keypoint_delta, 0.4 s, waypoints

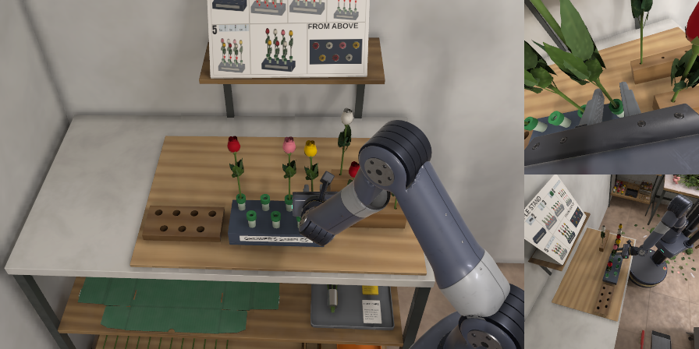R 82 1069 972, 3 45 89, 100 0 -3, 28. Base. Camera 2014, -3 72 69, 100 5 0

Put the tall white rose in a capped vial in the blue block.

R500487457498499500498499501 B500500500
